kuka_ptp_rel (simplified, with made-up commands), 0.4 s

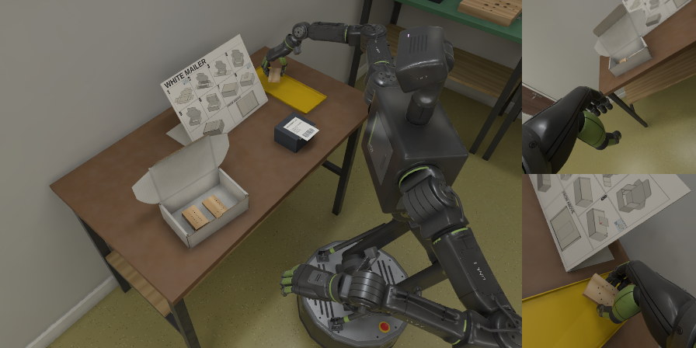R joints 96 104 -106 73 111 -47 -33, 328 -695 937, 0 0 -100, 99 -12 0, 44, tips 16 17 124, 21 77 125, 4 76 126, -13 76 122, -27 73 109. L joints 125 108 -113 128 100 -58 -15, 353 348 1042, 14 -10 -98, -81 57 -17, 46, tips 15 -16 124, 21 -77 125, 4 -77 125, -13 -78 121, -27 -79 109. Torso joints 438. Base. Camera 484 775 1984, -4 -65 -76, -100 7 0

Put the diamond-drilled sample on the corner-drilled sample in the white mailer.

R: PTP_REL {A1 -3.93, A2 14.48, A3 6.63, A4 24.72, A5 -6.60, A6 -1.57, A7 5.75}
R: GRIP(29.5)
R: SET_thumb({thumb_x -1.4, thumb_y 0.3, thumb_z 0.3})
L: PTP_REL {A1 0.15, A2 -0.06, A3 0.32, A4 0.01, A5 0.18, A6 -0.35, A7 0.16}
SET_torso({t1 -2.1})
